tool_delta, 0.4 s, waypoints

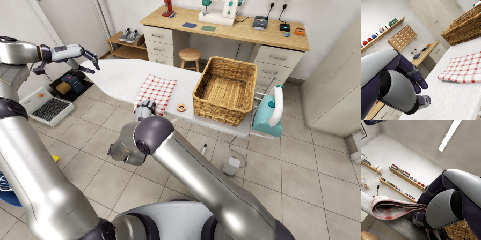R -157 534 492, 15 40 90, 6 -92 40, 3, tips 19 42 138, 23 62 138, 5 61 138, -13 64 134. L -392 391 592, 34 89 31, -75 45 -48, 12, tips 17 -37 137, 24 -66 138, 5 -66 138, -13 -67 134. Camera 1436, 0 79 61, 100 0 0

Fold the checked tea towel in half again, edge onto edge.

R501500500500500500497t498502499i500494500m500491500r500493500 L500500500500500500501t499500500i500501499m500501499r500500500
